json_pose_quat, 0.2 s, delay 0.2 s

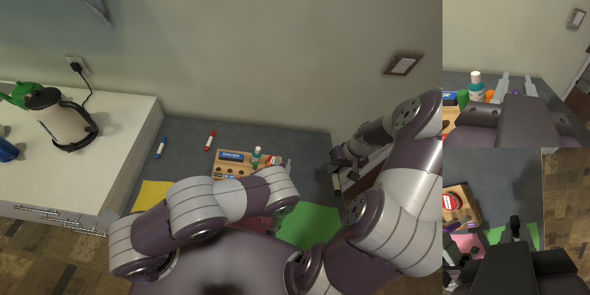R 434 -337 967, 7 0 -100, 1 -100 0, 17. L 439 -153 963, 98 -17 4, -17 -99 0, 31. Base. Head 10 55. Camera 14 9 1614, 57 10 -82, 17 -99 0
{"right": {"position": [0.434, -0.337, 0.967], "rotation": [0.000, 0.999, 0.004, 0.036], "gripper": 0.017}, "left": {"position": [0.439, -0.153, 0.963], "rotation": [0.062, 0.690, -0.060, 0.719], "gripper": 0.031}, "base": [0.000, 0.000, 0.000], "head": [0.167, 0.955]}

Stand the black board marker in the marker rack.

{"right": {"position": [0.437, -0.334, 0.973], "rotation": [0.003, 0.998, -0.029, 0.047], "gripper": 0.000}, "left": {"position": [0.446, -0.097, 1.003], "rotation": [0.087, 0.719, -0.093, 0.683]}}
